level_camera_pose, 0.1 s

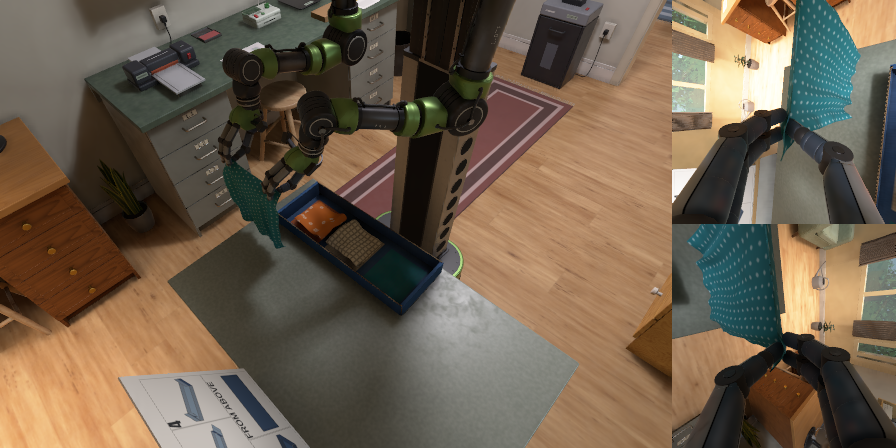R -328 688 816, -47 67 -58, -48 -74 -46, 0, tips 0 -7 147, 12 6 148, -12 4 148. L -201 687 684, -73 63 -26, 48 74 47, 0, tips 0 6 146, 12 -5 148, -12 -5 147. Base. Camera 950, -5 77 64, 100 7 0
R418672454453567442452426454000t500500500i500500500m500500500 L450672421427563474548574547000t500500500i500500500m500500500 B500500500

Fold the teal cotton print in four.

R418672455453568443451427453000t500512495i500490496m500490496 L450672422428565474549573548001t500489495i500510495m500508496
